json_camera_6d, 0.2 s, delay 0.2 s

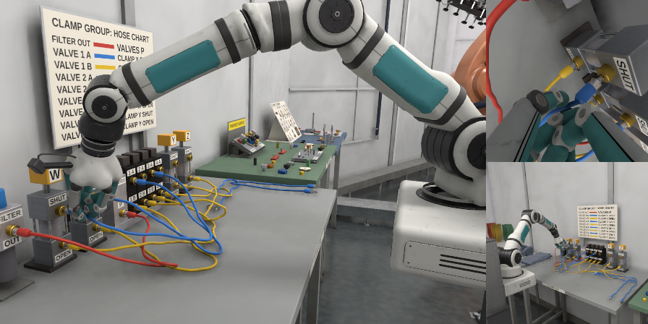R -319 102 744, -33 84 43, 28 -35 90, 16, tips 0 -10 147, -20 6 93, 16 22 147, -7 9 148, 12 4 124. Base. Camera 393, 1 -98 -22
{"arm": {"position": [-0.319, 0.102, 0.744], "rotation": [-0.902, -0.413, 0.121, 0.278, -0.345, 0.896], "gripper": 0.016, "thumb": [0.000, -0.010, 0.147], "index": [-0.020, 0.006, 0.093], "middle": [0.016, 0.022, 0.147], "ring": [-0.007, 0.009, 0.148], "little": [0.012, 0.004, 0.124]}, "base": [0.000, 0.000, 0.000]}

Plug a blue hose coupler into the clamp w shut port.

{"arm": {"position": [-0.318, 0.104, 0.743], "rotation": [-0.901, -0.416, 0.122, 0.280, -0.344, 0.896], "gripper": 0.001, "thumb": [0.000, -0.005, 0.145], "index": [-0.020, 0.006, 0.093], "middle": [0.016, 0.022, 0.147], "ring": [-0.004, 0.005, 0.145], "little": [0.012, 0.004, 0.124]}, "base": [0.000, 0.000, 0.000]}
